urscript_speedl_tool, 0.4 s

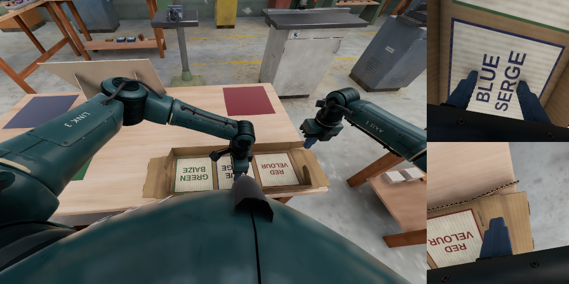R 361 493 373, 0 100 0, 100 0 6, 0. L 83 549 296, 0 100 0, -7 0 100, 60. Base. Head 10 52. Camera 564, 0 79 62, 100 0 0

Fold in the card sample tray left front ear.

speedl(in_tool([0.154, 0.017, 0.033, 0.00, 0.00, 0.00]), a=5) # right
rq_move(255) # right
speedl(in_tool([0.000, 0.000, 0.000, 0.00, 0.00, 0.00]), a=5) # left
rq_move(115) # left
set_base([0.000, 0.000, 0.000])
set_head([0.00, 0.00])
